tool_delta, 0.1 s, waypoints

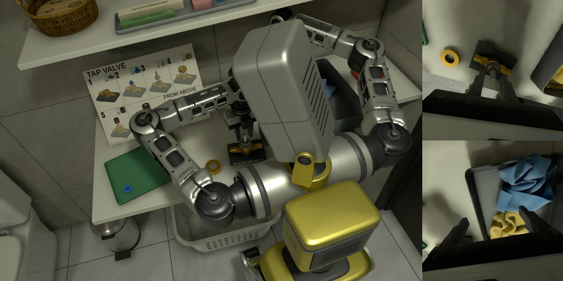R 152 771 970, 0 100 0, 95 0 31, 110. L 0 825 712, 0 100 0, 95 0 31, 32. Base. Camera 931, -10 76 64, 99 14 0

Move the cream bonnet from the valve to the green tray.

R500499500 L501499510501500499500 B499500500
